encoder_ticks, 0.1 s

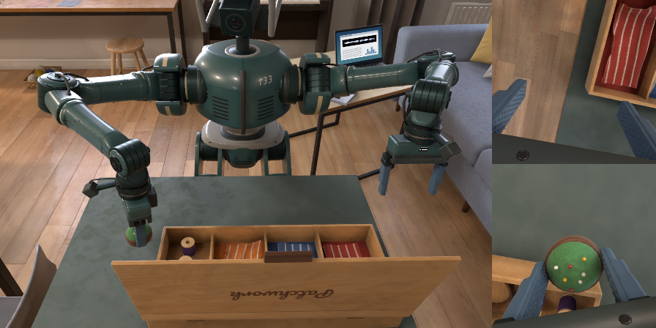R joints 113 46 -112 98 -80 86 -64, 483 -246 97, 4 -9 -99, -92 -40 0, 57. L joints 132 64 -115 99 -76 92 -148, 462 358 202, 17 0 -98, 0 -100 0, 100. Torso joints 255. Base. Camera 1060 -9 746, -79 1 -62, 2 100 0
3337,2568,776,3167,1138,3026,1316,57,3553,2778,736,3175,1182,3095,366,100,255,0,0,2048

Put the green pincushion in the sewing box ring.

3342,2544,773,3146,1147,3016,1226,47,3553,2779,736,3176,1181,3094,366,100,255,0,0,2048
